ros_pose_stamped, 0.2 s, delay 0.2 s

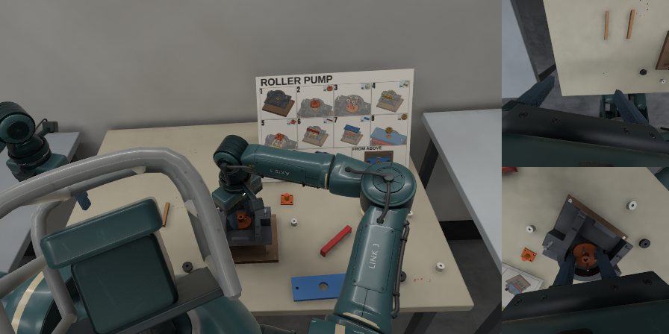R 404 32 94, 0 0 -100, -87 49 0, 38. L 275 389 222, 0 0 -100, 0 -100 0, 110. Base. Camera -113 -195 814, 67 25 -70, 27 -96 -7
right_pose: {position: {x: 0.4040, y: 0.0324, z: 0.0945}, orientation: {x: -0.506, y: 0.862, z: 0.001, w: 0.002}}
right_gripper: {position: 0.0376}
left_pose: {position: {x: 0.2750, y: 0.3892, z: 0.2222}, orientation: {x: 1.000, y: 0.000, z: 0.000, w: 0.000}}
left_gripper: {position: 0.1100}
base: {forward: 0.0000, left: 0.0000, turn_left: 0.000}

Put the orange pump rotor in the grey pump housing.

right_pose: {position: {x: 0.4039, y: 0.0323, z: 0.0920}, orientation: {x: -0.506, y: 0.862, z: 0.001, w: 0.002}}
right_gripper: {position: 0.0277}
base: {forward: 0.0000, left: -0.0001, turn_left: 0.000}
